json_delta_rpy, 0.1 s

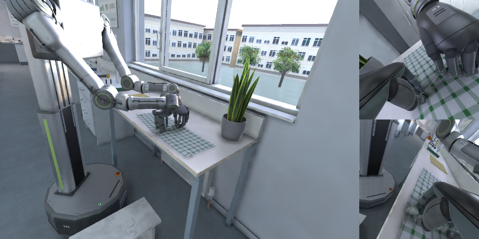R 577 -53 869, 3 3 -100, -57 82 1, 7, tips 17 40 149, 25 68 149, 5 62 150, -15 59 145, -33 60 130. L 683 41 870, -1 -3 -100, -64 77 -2, 4, tips 17 -41 149, 25 -64 150, 5 -62 150, -15 -63 145, -33 -63 130. Camera 738 -999 1380, -4 91 -41, 99 8 9

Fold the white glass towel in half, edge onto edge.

{"right": {"position": {"x": 0.0, "y": 0.1, "z": 0.0}, "grip": 0.00, "thumb": {"thumb_x": 1.8, "thumb_y": 14.5, "thumb_z": -6.2}, "index": {"index_x": -1.0, "index_y": -8.4, "index_z": -2.4}, "middle": {"middle_x": -0.1, "middle_y": -4.6, "middle_z": -2.0}}, "left": {"position": {"x": 0.0, "y": 0.1, "z": 0.0}, "grip": 0.00, "thumb": {"thumb_x": 0.2, "thumb_y": -8.2, "thumb_z": -2.7}, "index": {"index_x": -0.9, "index_y": 1.0, "index_z": -0.8}, "ring": {"ring_x": 0.0, "ring_y": 2.4, "ring_z": 0.0}}}
